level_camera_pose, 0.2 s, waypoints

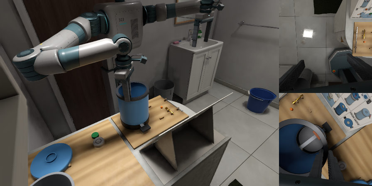R -77 423 590, 0 100 0, -22 0 -97, 14. L 367 277 951, 0 100 0, -75 0 -66, 128. Base. Camera 655, -3 56 83, 100 5 0
R481606397500600500478500403014 L592569488500600500425500434128 B500500500

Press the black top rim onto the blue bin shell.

R481606397500600500478501403000
